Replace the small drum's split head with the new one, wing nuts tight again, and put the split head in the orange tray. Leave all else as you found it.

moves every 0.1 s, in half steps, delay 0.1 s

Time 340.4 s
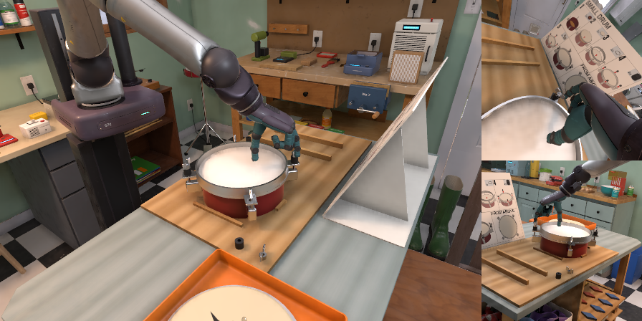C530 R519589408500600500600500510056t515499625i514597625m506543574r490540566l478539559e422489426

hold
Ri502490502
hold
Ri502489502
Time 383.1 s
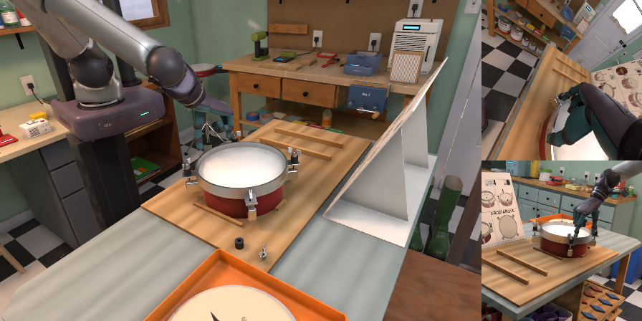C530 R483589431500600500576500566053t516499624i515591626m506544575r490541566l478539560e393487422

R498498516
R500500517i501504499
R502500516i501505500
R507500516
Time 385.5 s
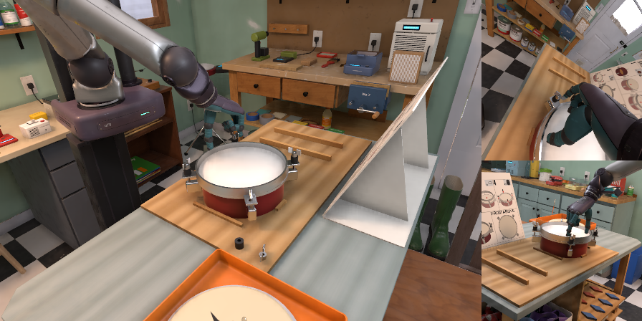C530 R489589430500600500575500566057t515499624i514597625m506544575r490541566l478539560e398489420

R484500491i500494501
R481498494i501493501
R481498499
R480500501
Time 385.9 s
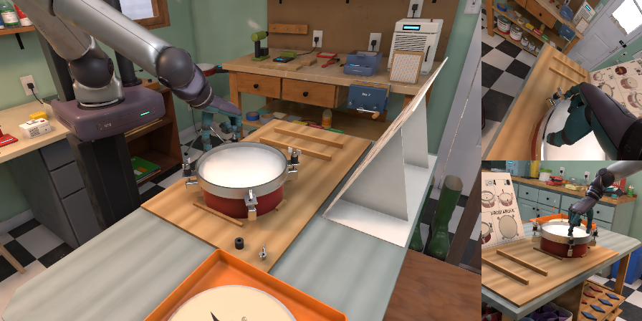C530 R487589429500600500575500566056t515499624i513596625m506544575r490541566l478539560e396488420

R481500505i502494501
R481500505
R484500509i502496501
R485500511
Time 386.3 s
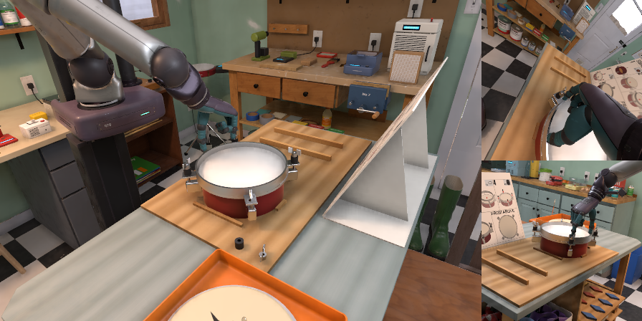C530 R485589429500600500575500566054t515499624i514592625m506544575r490541566l478539560e394488421

R487502512i502499501
R488500514i502500501
R490500515i502501500
R491500516i502502500
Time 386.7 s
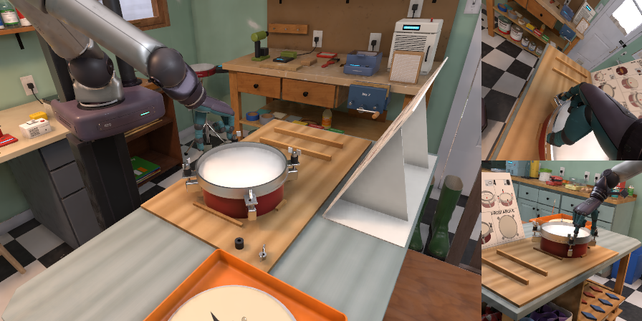C530 R483589431500600500576500566053t516499624i515590626m506544575r490541566l478539560e393487422

R496500516i502503499
R500500517i501504499
R502500516i501505499
R506500517
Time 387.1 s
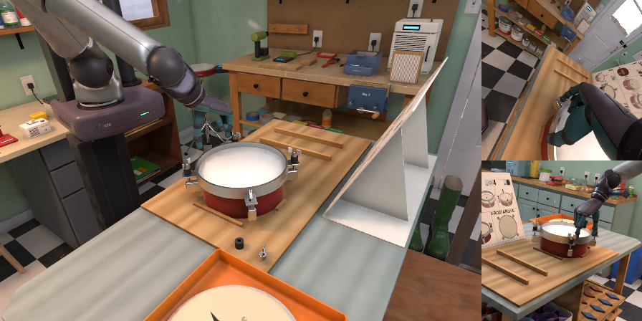C530 R482589433500600500575500566053t516499624i516590626m506544575r490541566l478539560e393486422

R509498515i500506499
R511498511
R514498508i500506499
R515498506i500507499
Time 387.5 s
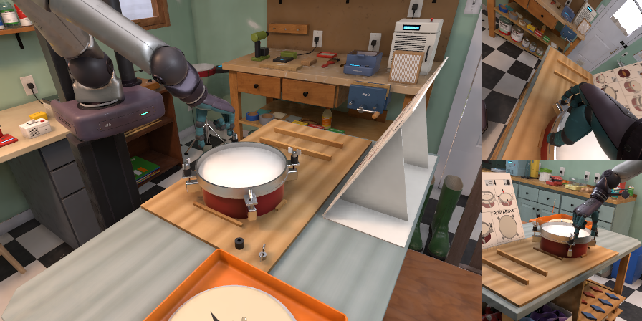C530 R484589435500600500575500566054t516499624i516591626m506544575r490541566l478539560e394486423

R516498504i500508499
R515498500
R515500495i499506499
R514500493i498504499
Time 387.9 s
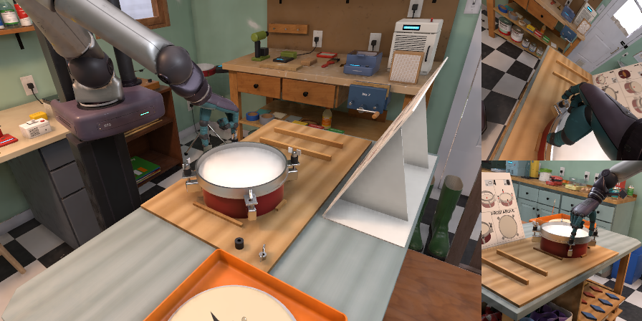C530 R486589436500600500575500566056t516499624i517595626m506544575r490541566l478539560e396487422

R513498490
R509498489i497502499
R508498486
R506498485i497500499
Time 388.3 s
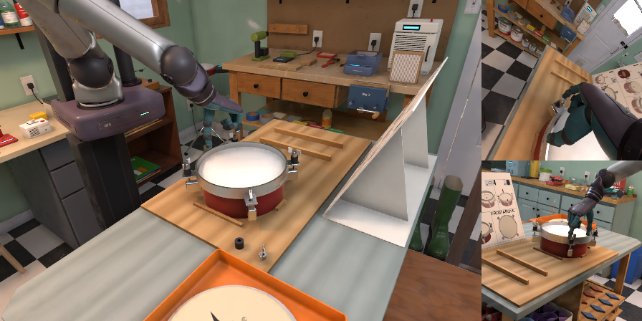C530 R488589435500600500575500566057t515499624i516598625m506544575r490541566l478539560e398488421

R504498484i498499500
R502498484i498498500
R500498483i498497501
R497498481i498496501
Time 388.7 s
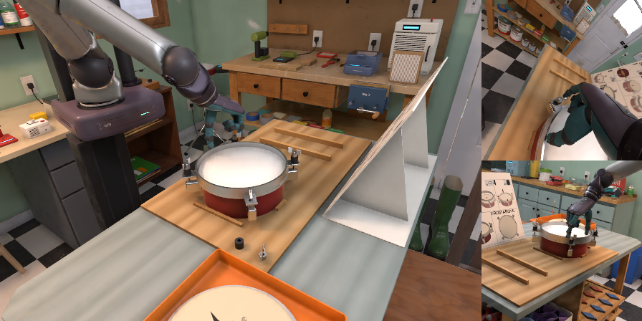C530 R489589433500600500575500566057t515499624i515599624m506544575r490541566l478539560e399488421

R494498483i499495501
R491498484i499494501
R488498487i500493501
R486498488
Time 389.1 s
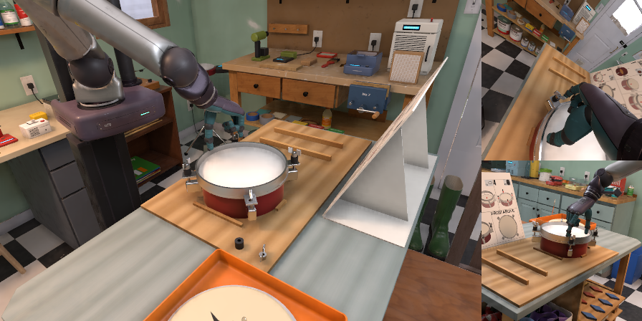C530 R489589430500600500575500566057t515499624i514598625m506544575r490541566l478539560e398489420

R482498491i500493501
R481498493
R484498496i501493501
Ri502492501
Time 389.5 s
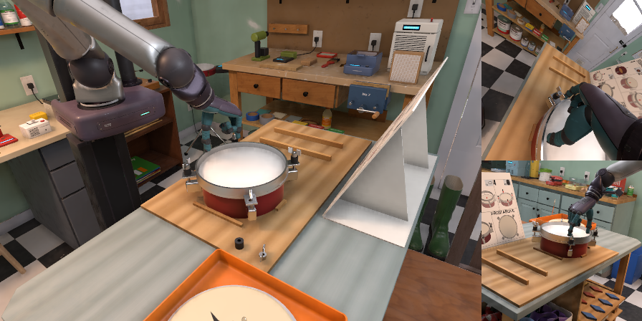C530 R488589429500600500575500566056t515499624i513597625m506544575r490541566l478539560e396489420

hold
Ri502492501
Ri502492501
hold
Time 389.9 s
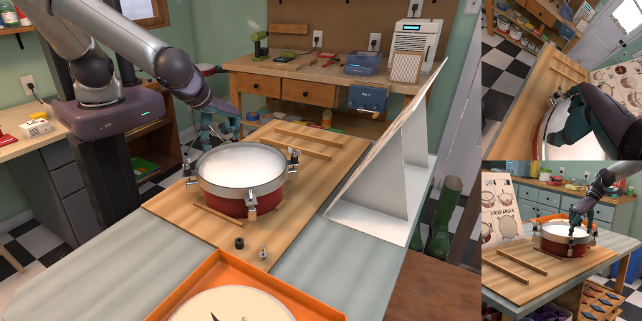C530 R487589429500600500575500566056t515499624i514596625m506544575r490541566l478539560e396488420

Ri502491501
hold
R501498509t500505501i502494501
R514498525t500510501i501491501m500500498r500500498l501500498
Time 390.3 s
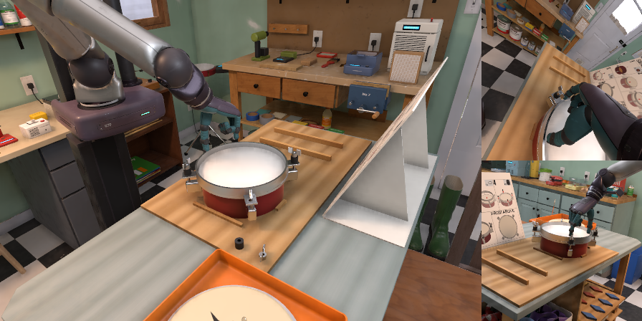C530 R487589429500600500575500566055t515499624i514595625m506544575r490541566l478539560e396488420

R527498541t500514501i501487502m500500497r500500497l501500497
R534498555t500514500i501486501m500500497r500500497
R535496553t500506500i501494500m500500497r500500497l501500497
R529496546t500512498i501489498m500500497r500500497
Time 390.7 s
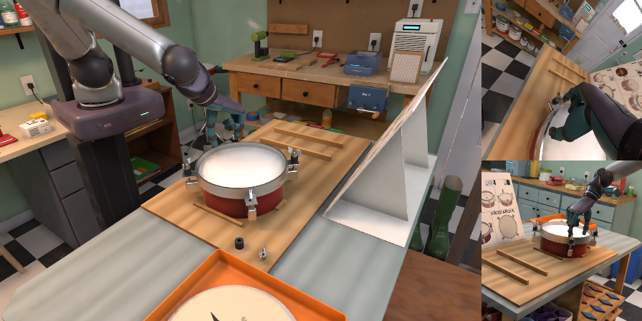C530 R491589433500600500575500566035t515512625i514581626m506544572r490541564l479539557e399488421

R518496531500480500500t500514498i501487498m500500497r500500497l501501497
R509498516500444500500t500515497i501486497m500500497r500500497e535532473
R502498505500412500500t500494501i500506501m500500505r500500505l500500503
R499500502500392500500l499500504
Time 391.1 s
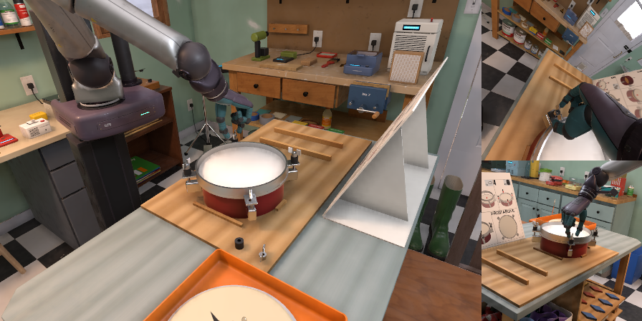C530 R494588440500600500568500573013t515527623i516567624m506544568r490540560l480540554e404489421

R497500501500386500500i499511501
R498500499500384500500i500503500m500500502l500500502
R500500500500384500500
R500500500499384502500i500499500
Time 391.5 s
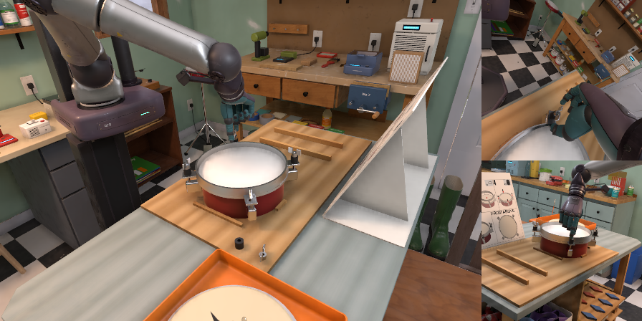C530 R495589440501600500511500599029t515517625i515578625m506544574r490540566l479539558e415500414

R497498501499404502500l500500501
R497498501499440502500
hold
hold
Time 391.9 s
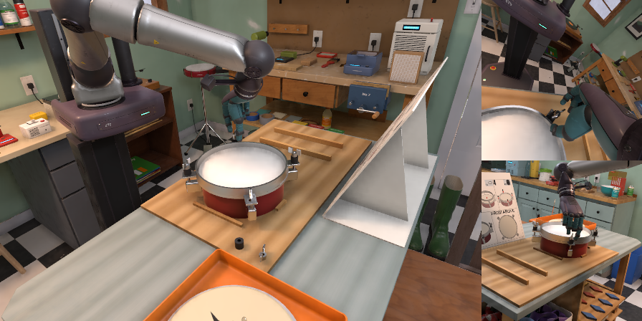C530 R495589440500600500456500590029t515516625i515578625m506544574r490540566l479539560e427507414

R498498499500498500500
hold
hold
R496504500500502500500t500506500i500494500
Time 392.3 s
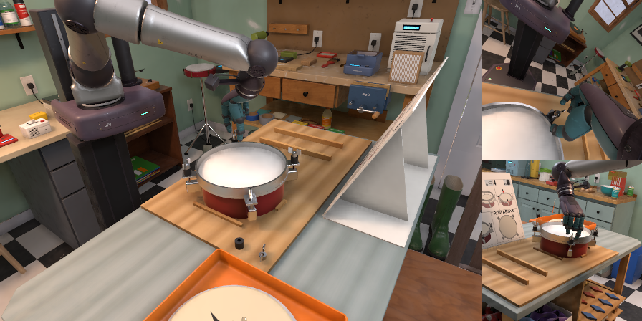C530 R495589440500600500453500588029t515516625i515578625m506544574r490540566l479539560e428508414

R495508502500506500500t500512500i500488500
R495510502500510500500t500512500i500488500
R497508501500516500500t500502500i500496500
R498506499500532500500t500506499i501494499m500500499r500500499l500500499
